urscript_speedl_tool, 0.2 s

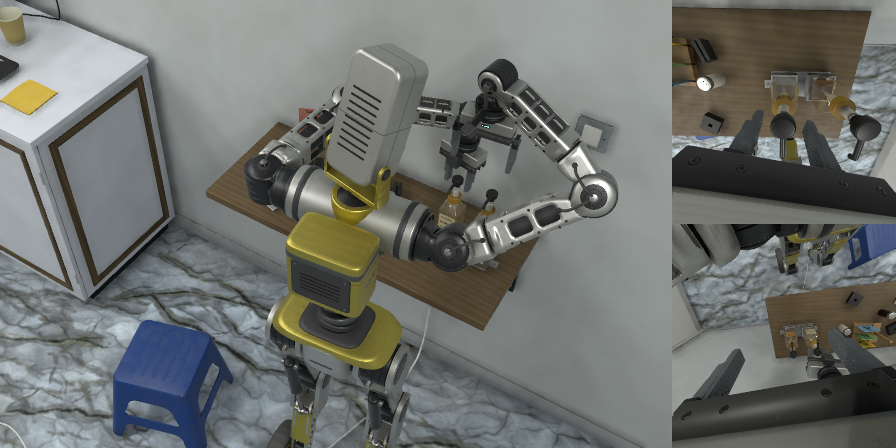R 331 1145 1266, 0 100 0, -90 0 44, 110. L 339 1418 1482, -1 100 0, 72 1 -70, 52. Base. Camera 1660, 1 73 68, 100 -2 0

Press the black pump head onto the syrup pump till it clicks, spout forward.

speedl(in_tool([0.000, 0.000, 0.000, 0.00, 0.00, 0.00]), a=5) # right
rq_move(0) # right
speedl(in_tool([-0.001, 0.000, -0.046, 0.00, 0.00, 0.00]), a=5) # left
rq_move(134) # left
set_base([0.000, 0.000, 0.00])
